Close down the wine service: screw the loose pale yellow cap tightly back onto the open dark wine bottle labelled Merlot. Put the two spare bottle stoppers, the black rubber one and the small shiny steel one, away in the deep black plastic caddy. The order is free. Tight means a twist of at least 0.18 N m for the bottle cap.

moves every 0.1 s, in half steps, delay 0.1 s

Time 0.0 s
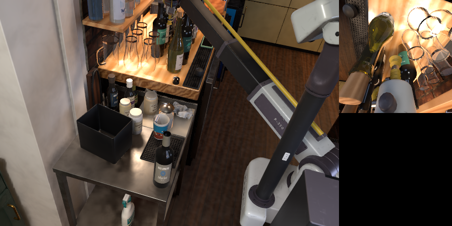C541 R516647583500600507402501479040e530608561

hold
R496498494502500502500
R492496484506500506500
R482494464514500514500
R472492442520500524500
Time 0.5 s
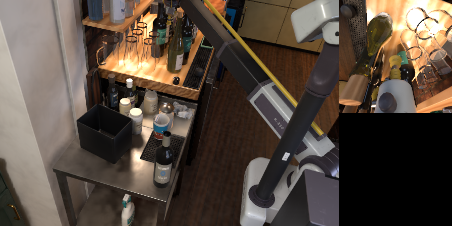C541 R514647580496599511402498479040e531607556

R462490420526502532500
R456488402530504538500
R460494396528512542500
R472504398522522544500
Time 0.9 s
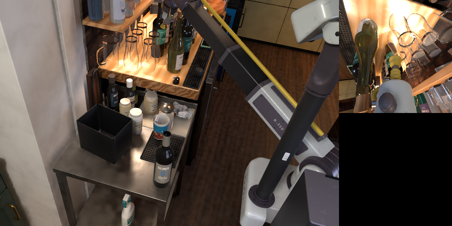C541 R506645562473592530404478480040e535610530

R490522412512534542500
R504536426500542536500
R518552448488548528500
R530562466476554520500
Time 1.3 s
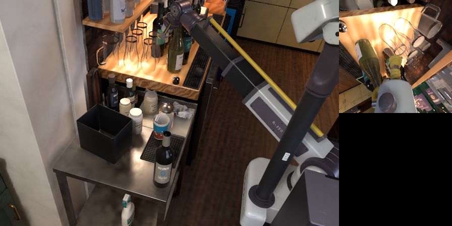C541 R506652546461582541411455505040e541621510

R540570484468556510500
R546576498462556502500
R546582504460556496500
R548582506458556492500
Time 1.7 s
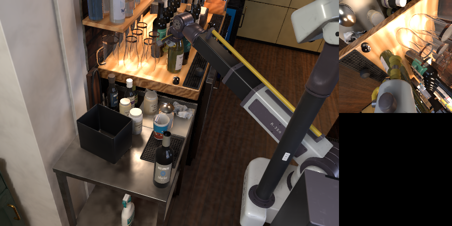C541 R515667545473590533423459548040e544631512

R548584506458556490500
R550584510458556486500
R548582512460550482500
R542572510466542482500
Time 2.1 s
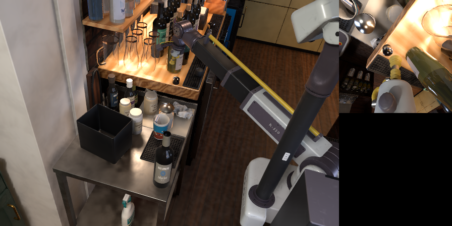C541 R524683547490599513445484582040e545641522

R532554508474532484500
R522538506482520488500
R512520504490512492500
hold
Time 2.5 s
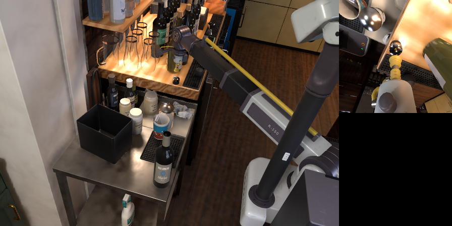C541 R529692548500600500459500591040e545648529

hold
hold
R500502500
R502510500
R502520502
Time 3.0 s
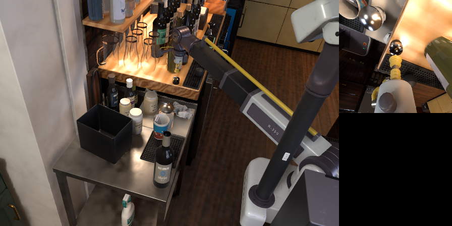C541 R529692548501600500459500591040e545649529

R502528502
R500532502
R500530502
R500524502500500500460
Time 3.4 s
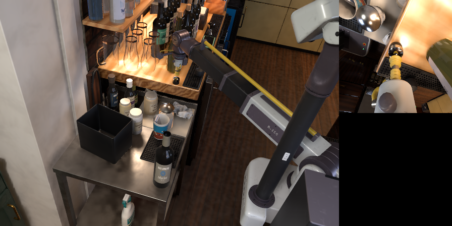C541 R529698548500600500459500591040e545654529

R502516500
R502512500
R500510500
hold
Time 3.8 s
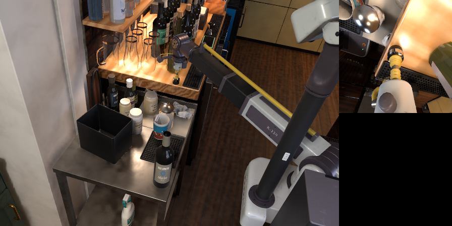C541 R530701549501600500459500591000e545656529

R500506500
R500504500
R500498500
R500490500
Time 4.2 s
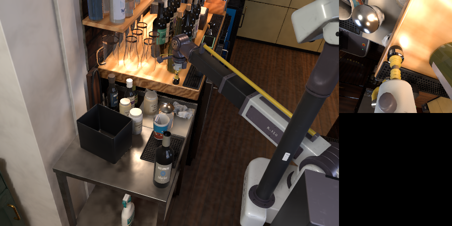C541 R530701549501600500459500591000e545656529

R500474500
R500458500
R500456500
R500464500
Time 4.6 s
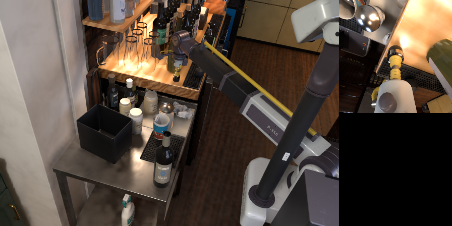C541 R530695549500600500459500591000e545651529

R500480500
R500490500
hold
hold
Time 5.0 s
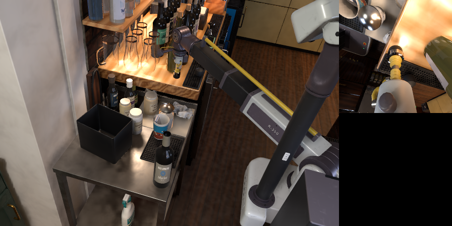C541 R530692549501600500459500591000e545648529

hold
R494494492504502504500
R484484482508504510500
R468474466518506518500
R454468454526508526500
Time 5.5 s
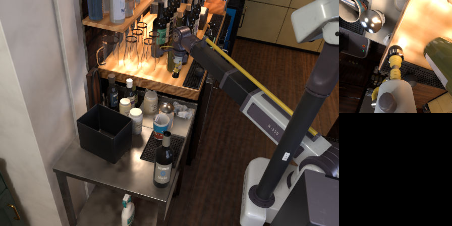C541 R527690545495600506462492592000e545646524

R438466442534510538500
R430466436538510548500
R424476436540508554500
R422484440538506556500
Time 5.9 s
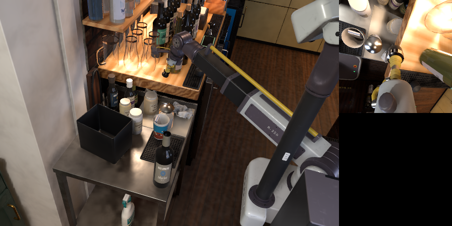C541 R513683533467589531475460588000e546646501

R416492442532506556500
R410494440526506556500
R402498434514504550500
R396502432502502538500
